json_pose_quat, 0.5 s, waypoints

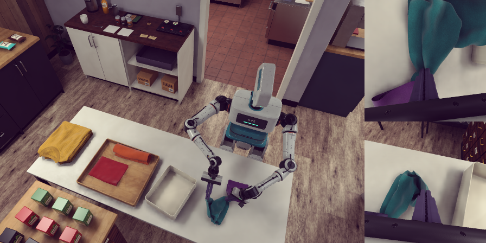R 658 -131 123, 58 5 -81, 7 -100 -1, 2. L 579 -5 23, 0 -50 -87, 0 -87 50, 2. Base. Camera 1346 -31 1721, -59 -24 -77, -37 93 -1
{"right": {"position": [0.658, -0.131, 0.123], "rotation": [0.014, -0.952, -0.030, -0.304], "gripper": 0.002}, "left": {"position": [0.579, -0.005, 0.023], "rotation": [0.259, 0.966, -0.001, -0.001], "gripper": 0.002}, "base": [0.000, 0.000, 0.000]}

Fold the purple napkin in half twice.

{"right": {"position": [0.648, -0.135, 0.170], "rotation": [0.033, -0.906, -0.060, -0.417], "gripper": 0.001}, "left": {"gripper": 0.001}}
